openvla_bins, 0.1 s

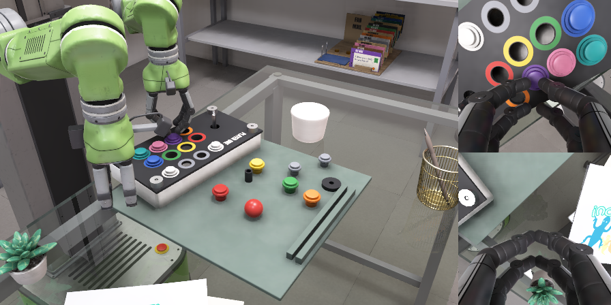R -174 72 695, -1 84 55, 24 53 -81, 0, tips 18 -4 147, 18 6 147, -18 6 146, -18 -5 146. L -125 -60 953, 3 83 55, -98 14 -17, 8, tips 19 11 146, 18 -12 146, -18 -12 146, -18 10 147. Base. Camera 551, -2 -84 -55

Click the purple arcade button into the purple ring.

128 128 128 128 128 128 0 128 128 128 128 128 128 128 128 128 128 128 128 128 128 128 128 128 128 0 128 127 128 128 130 128 128 129 128 128 127 128 128 128 128
